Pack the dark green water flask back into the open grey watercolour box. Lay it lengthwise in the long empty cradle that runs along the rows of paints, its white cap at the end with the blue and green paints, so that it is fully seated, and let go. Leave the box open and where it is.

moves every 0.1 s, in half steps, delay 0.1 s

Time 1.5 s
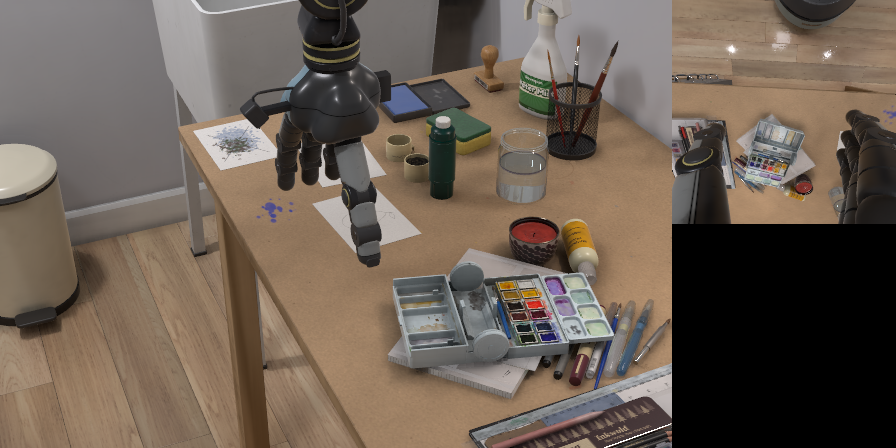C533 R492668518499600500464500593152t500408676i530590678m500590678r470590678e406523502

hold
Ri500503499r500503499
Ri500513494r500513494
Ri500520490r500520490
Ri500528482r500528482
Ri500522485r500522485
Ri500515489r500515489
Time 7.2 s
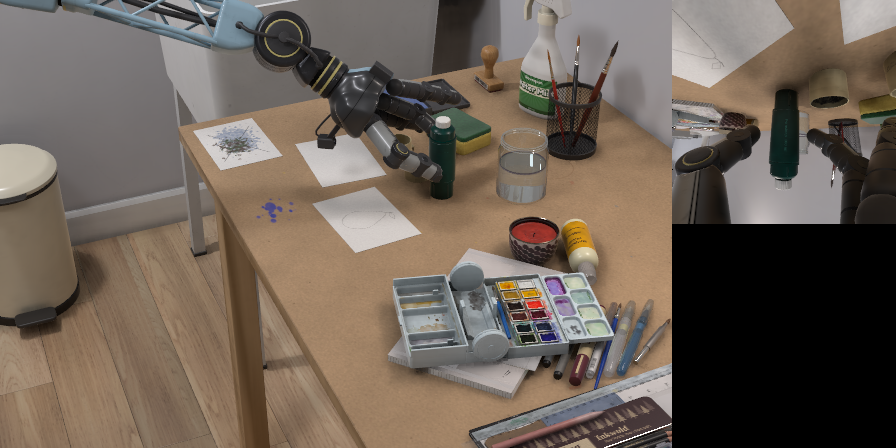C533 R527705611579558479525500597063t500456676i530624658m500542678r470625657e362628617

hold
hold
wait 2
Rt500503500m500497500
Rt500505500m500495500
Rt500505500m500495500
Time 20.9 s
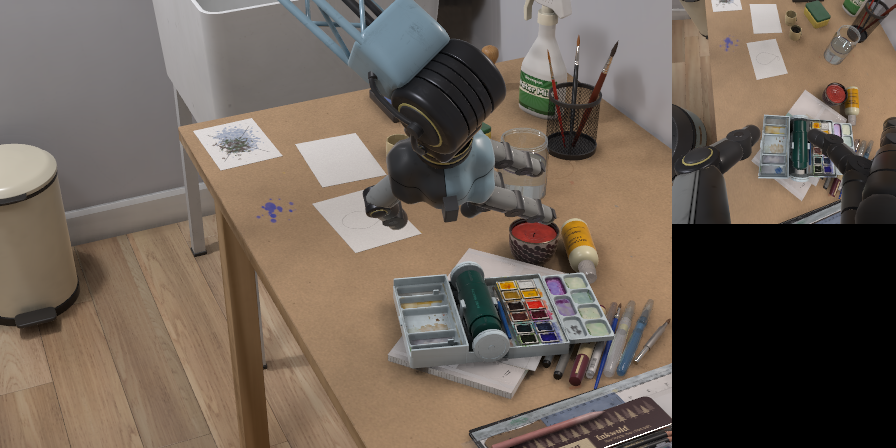C533 R520678527500582558599492510063t500456676i530624657m500542678r470624657e431563534

hold
hold
hold
hold
hold
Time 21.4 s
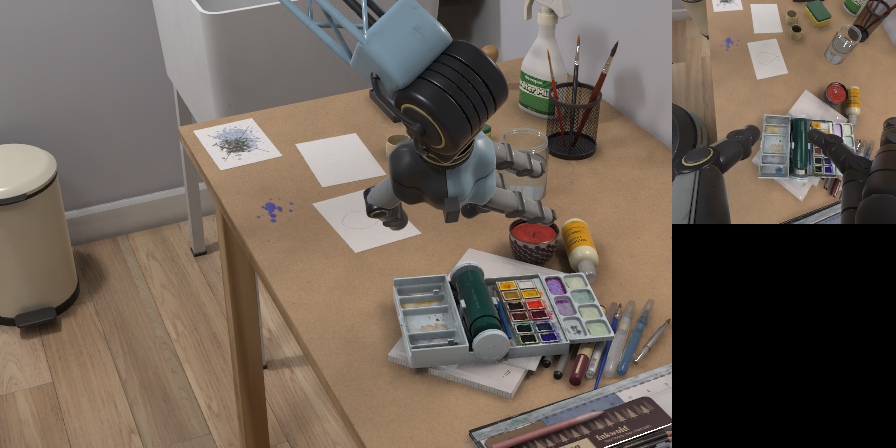C533 R521678527500582558599493510063t500456676i530624657m500542678r470624657e431564534

hold
hold
hold
hold
hold
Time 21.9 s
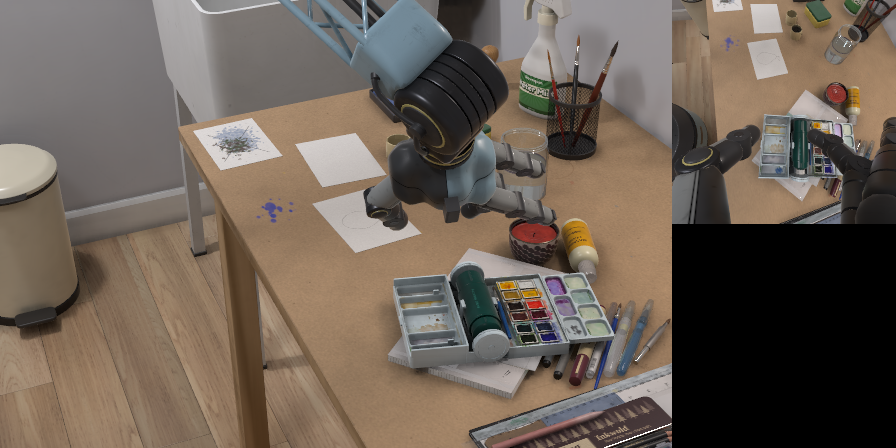C533 R521678527500582558599493510063t500456676i530624657m500542678r470624657e431564534

done
